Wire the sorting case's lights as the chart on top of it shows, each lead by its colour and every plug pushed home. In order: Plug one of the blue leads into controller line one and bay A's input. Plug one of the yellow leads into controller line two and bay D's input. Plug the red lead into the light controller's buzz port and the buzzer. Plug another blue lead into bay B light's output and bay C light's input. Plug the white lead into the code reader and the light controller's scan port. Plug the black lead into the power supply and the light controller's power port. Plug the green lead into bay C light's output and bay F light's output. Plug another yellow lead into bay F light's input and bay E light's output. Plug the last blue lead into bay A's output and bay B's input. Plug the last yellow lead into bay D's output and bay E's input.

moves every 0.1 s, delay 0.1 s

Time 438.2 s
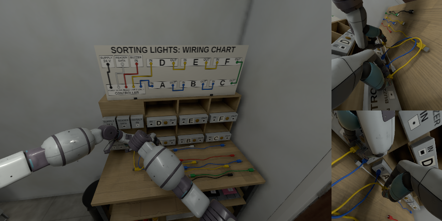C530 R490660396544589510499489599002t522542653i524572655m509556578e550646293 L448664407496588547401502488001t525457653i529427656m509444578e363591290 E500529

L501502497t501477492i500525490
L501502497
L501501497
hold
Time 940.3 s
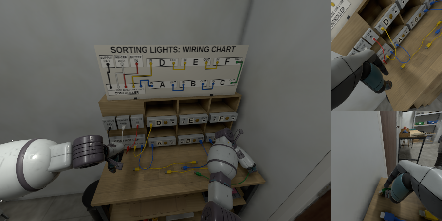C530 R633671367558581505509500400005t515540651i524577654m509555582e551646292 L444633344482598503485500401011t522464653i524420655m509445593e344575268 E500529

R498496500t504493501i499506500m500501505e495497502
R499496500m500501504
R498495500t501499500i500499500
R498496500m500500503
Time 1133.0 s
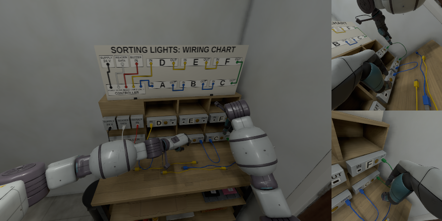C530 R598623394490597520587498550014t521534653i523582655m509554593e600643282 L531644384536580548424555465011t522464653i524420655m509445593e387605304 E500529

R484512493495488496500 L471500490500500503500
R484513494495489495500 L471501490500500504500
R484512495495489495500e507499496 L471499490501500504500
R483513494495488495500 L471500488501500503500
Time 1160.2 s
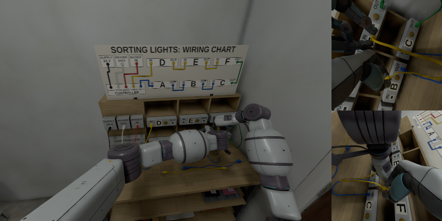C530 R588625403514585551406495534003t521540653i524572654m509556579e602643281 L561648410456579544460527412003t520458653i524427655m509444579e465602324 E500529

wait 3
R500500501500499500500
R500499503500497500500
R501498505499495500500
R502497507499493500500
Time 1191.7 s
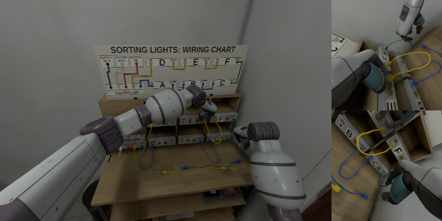C530 R618640382540591512487492599014t521534653i523582655m509555593e601656257 L565612414494592540405508469013t521465654i523418655m508446593e444579333 E500529

R508535504499496500500 L485501486499490500500
R508536503500495499500e500505484 L486500487500490500500e485499498
R509537503500495499500 L485500487500489501500
R508535502500495499500 L485499486500489501500
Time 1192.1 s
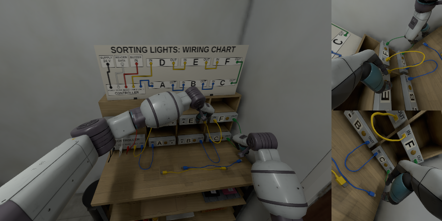C530 R622655383540591514480494598014t521534653i523582655m509555593e602658251 L559612409489592538411508455013t521465654i523418655m508446593e437579332 E500529

R508532501500496499500 L486502486500489501500
R505524501500497499500 L486507487500489501500
R503514501500498500500 L486512487500488502500
R501506500500499500500 L485517487501487503500
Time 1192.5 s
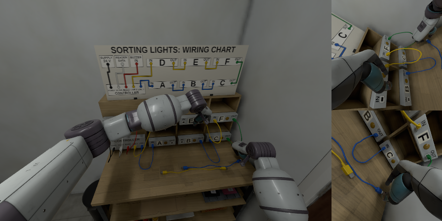C530 R625667384540590515475495597014t521534653i523582655m509555593e603659247 L552614403482592536420507441013t521465654i523418655m508446593e433582331 E500529

L485518486501487504500
L485518486501487504500
L486518486501487504500
L486520485501487504500e502507498
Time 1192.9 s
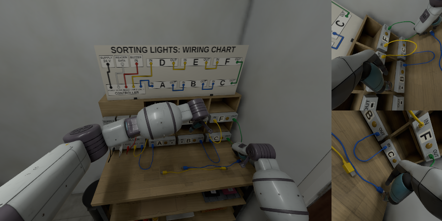C530 R625668384540590515475495597014t521534653i523582655m509555593e603659247 L546620398473590533430506428013t521465654i523418655m508446593e432585330 E500529

L486520485501487504500
R500500501 L485519485501486504500
L484520485501486504500
L485519486501487504500
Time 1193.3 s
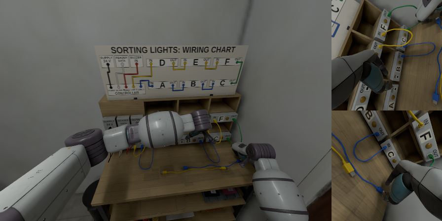C530 R625668384540590515475495597014t521534653i523582655m509555593e603659247 L539629392463588529446504416013t521465654i523418655m508446593e432589329 E500529

L486519487501487504500
L486519487501487504500e506508499
L486519487501487504500
L488522487501487504500
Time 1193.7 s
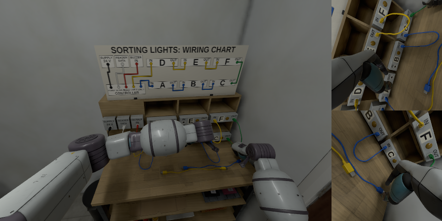C530 R625668384540590515475495597014t521534653i523582655m509555593e603659247 L531637385453586521465504406013t521465654i523418655m508446593e434595328 E500529

L491524488500486504500
L494527490500486504500
L496529492501487504500
L498530493501488504500e519514495
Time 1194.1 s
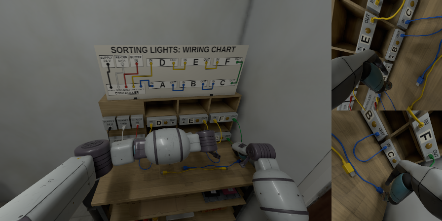C530 R625668384540590515475495597014t521534653i523582655m509555593e603659247 L527646380447584513482503402013t521465654i523418655m508446593e438600326 E500529

L498529493501488504500
L499525493501489503500
L499524493501490502500
L499519495501492502500
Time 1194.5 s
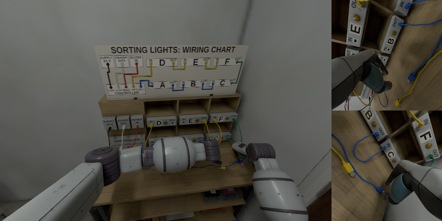C530 R625668384540590515475495597014t521534653i523582655m509555593e603659247 L526659376441581503501504400013t521465654i523418655m508446593e447608323 E500529

L499516496501494502500
L499513497501495502500e508501500
L498510498500496501500e506495503
L499506499500497501500e504493504
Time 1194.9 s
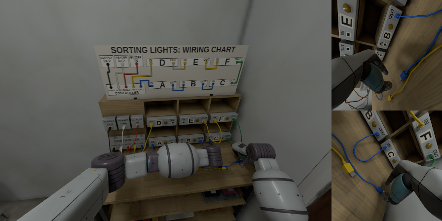C530 R625668384540590515475495597014t521534653i523582655m509555593e603659247 L525665375439579499509506401013t521465654i523418655m508446593e450610322 E500529

L500504498
L500502499500499500500
L500500500
hold
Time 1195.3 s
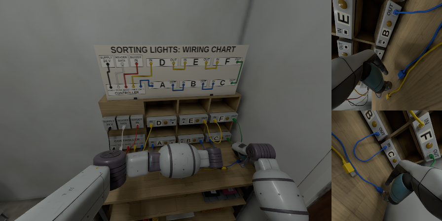C530 R625668384540590515475495597014t521534653i523582655m509555593e603659247 L525667374438579497512506401013t521465654i523418655m508446593e451609322 E500529

hold
R500503500500499500500 L500503500
R500504500 L500505500
R499506499500499500500 L500506500
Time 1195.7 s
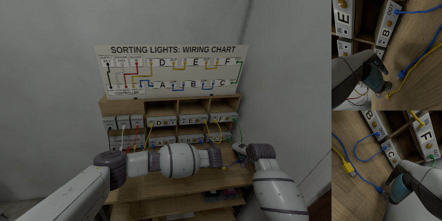C530 R625669384540590516474495596014t521534653i523582655m509555593e604659246 L525668374438579497512506401013t521465654i523418655m508446593e451609322 E500529

R499505499500499500500 L500504500501501500500e500498500
R499506499500498500500 L500504500
R499505500 L499504500
R499506500500499500500 L499506499
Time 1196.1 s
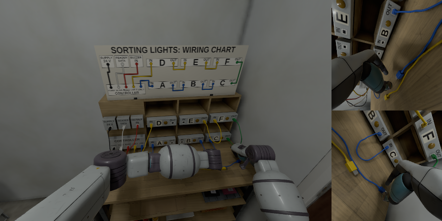C530 R624672384539590516472495596014t521534653i523582655m509555593e604659246 L525670374438579498512507401013t521465654i523418655m508446593e451610322 E500529

R499505500500499500500 L500505501
R500504500 L500504501
R500504500 L500505500
R500503501 L500504500
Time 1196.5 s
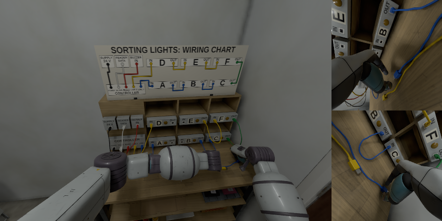C530 R624673384539590517471495596014t521534653i523582655m509555593e604660245 L524672374438579498512507401013t521465654i523418655m508446593e451611321 E500529

R500503501 L500503500
R500503500 L500503500
R499503499 L500503500
L500503500
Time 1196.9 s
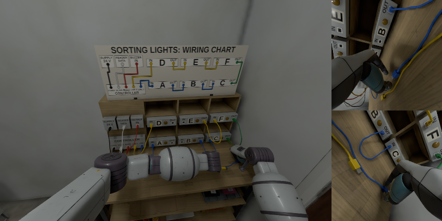C530 R624674384539590517471495596014t521534653i523582655m509555593e604660245 L525673374438579498512507401013t521465654i523418655m508446593e451611321 E500529

R500502500t501500500 L501503500
Rt502500500
hold
Rt503500501
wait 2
Rt503500500 L501501500t501501499
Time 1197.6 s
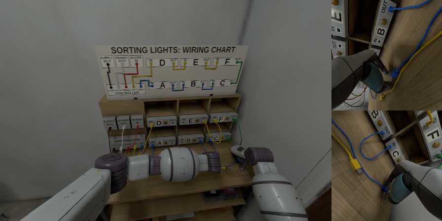C530 R624674384540590517471495596013t520535653i523582655m509555593e604660245 L525674374438579498512507401013t521465654i523418655m508446593e452612321 E500529

Rt504499500 L502501499
L503501498
L504500498
L504500498
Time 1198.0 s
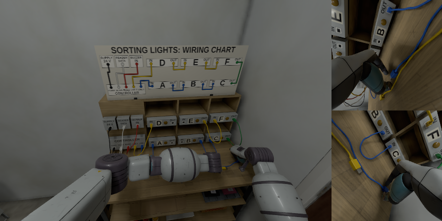C530 R624674384540590516471495596013t520534653i523582655m509555593e604660245 L526675374438579498512507401013t521465652i523418655m508446593e452612321 E500529

Rt504499500 L503500498t501501501
L503500499
L504500499
Rt505499501 L504501498
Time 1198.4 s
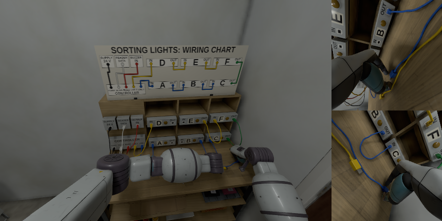C530 R624674384540590517471495596014t521534653i523582655m509555593e604660245 L527674373438579498512507401014t521466653i523418655m508446593e454612321 E500529

L503501498
L504501499
L505500500
L505500501
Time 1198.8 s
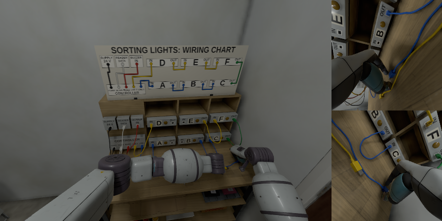C530 R624674384540590517471495596013t521534653i523582655m509555593e604660245 L529674372438579498511507401014t521466653i523418655m508446593e456613320 E500529

L505500502
L505501501
L505501501t502501500
L505501501
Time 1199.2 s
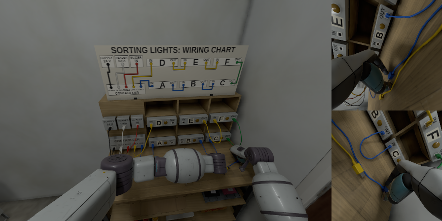C530 R624674384540590517471495596013t521534653i523582655m509555593e604660245 L531675373438579498512507401014t520466653i523418655m508446593e458613320 E500529

L505500501
L505501501
L505501501501500500500t503500501e505497502
L505501501
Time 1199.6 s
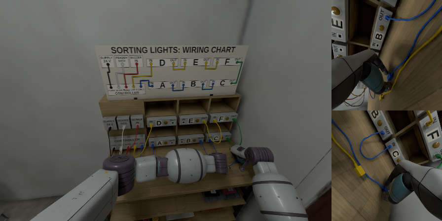C530 R624674384540590517471495596013t521534653i523582655m509555593e604660245 L533675373438579498512507401015t520467653i523418655m508446593e459613320 E500529

L505501501
L504501501t504499500
L504501501
Rt505499500 L505501501t505499500
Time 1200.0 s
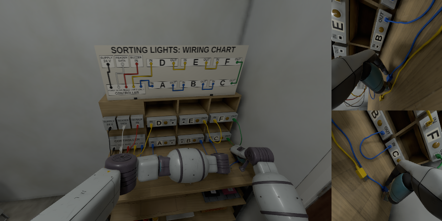C530 R624674384540590517471495596013t521534653i523582655m509555593e604660245 L535674373438578499511507401014t520466654i523418655m508446593e462612321 E500529

L505501501
Lt505500500
hold
hold
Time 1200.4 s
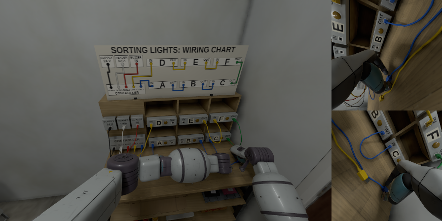C530 R624674384540590517471495596014t522534653i523582655m509555593e604660245 L536674373438579499511507401014t521466653i523418655m508446593e463611320 E500529

Rt504499500 Lt505500500
R500503500 L501502500
L502502499
R500504500
Rt503499501 Lt505501500
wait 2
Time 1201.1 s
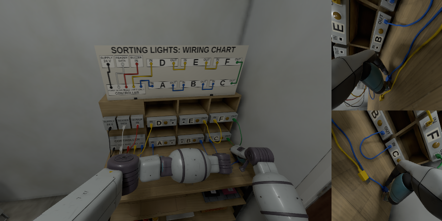C530 R624674384540590517471495596013t522534653i523582655m509555593e604660245 L536674373438579499511507401013t521465653i523418655m508446593e463612320 E500529

Rt501501500i501496500 Lt501498501i500504500
Rt500504500i501495500 Lt500497501i500505500
Ri501495500 Li500505500
Rt500504500i500495500 Lt501495500i501506500
R501503501t501505500i500495500 Lt501494500i501505500
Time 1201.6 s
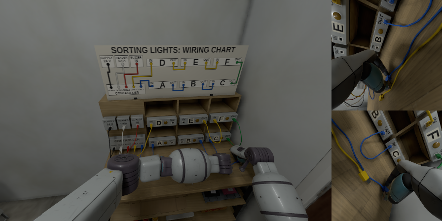C530 R624674384540590516471495596009t520536653i524577655m509555593e604660245 L537674373438579499511507401008t520463654i523423655m508446593e463612320 E500529

Rt501505500i500495500 Lt501494500i500506500
Rt502505500i501494500 Lt501499500
Rt501501500i500498500 Lt502495498i501505498m500500499
Rt502506498i501495498m500500499 Lt502490497i501509497m500500496
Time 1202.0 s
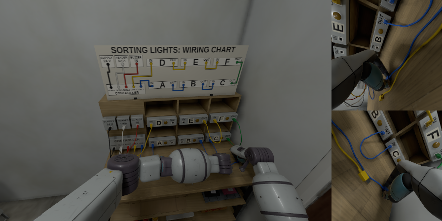C530 R624674384540590517471495596004t520539654i524572656m509555593e604660245 L536674373438579499511508401003t520460654i524427656m508446593e463612320 E500529

Rt502511497i501490496m500499496 Lt503487496i502510496
Rt502515496i502487495 Lt503487496i502511496m500500496
Rm500500496 Lt502492498i501507498m500500496
Rm500500496 Lt502495499i501505499m500500496
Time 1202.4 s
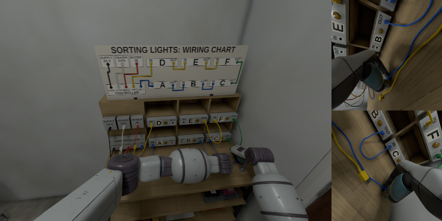C530 R624674384539590517471495596001t520540653i524571655m509554589e604660244 L536675373438579499512508401002t520458653i524427655m508445588e463612320 E500529

Rt503513496m500500496 Lm500500496
Rm500500496 Lm500500496
Lm500500496
Rm500500496 Lm500499497
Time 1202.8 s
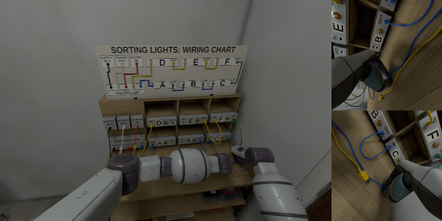C530 R624674384539590517471495596001t520541653i524571655m509554584e604660244 L536674373438579499512508401002t520459653i525427655m509445583e463612320 E500529

Lt502492498i501508497m500499498
R500501500t503514496i502486495m500500496 L500500500t502490498i501510497m500499498
R500500500 L500497501t502489497i501511496
R500497501m500501498 L501495501t502493498i501506498
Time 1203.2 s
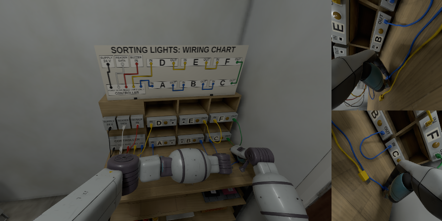C530 R624674384539590517471495596001t520541653i524571655m509554580e604660244 L536674372438579499511508401003t520459653i524427655m509444580e463612320 E500529

R500494500t502509498i501491497m500502499 L501492502t502494498
R499492500t502506499i501494499e498500503 L500490502
R498491499 L498488502500502500500
R497490498m500500501 L497489502500505500500
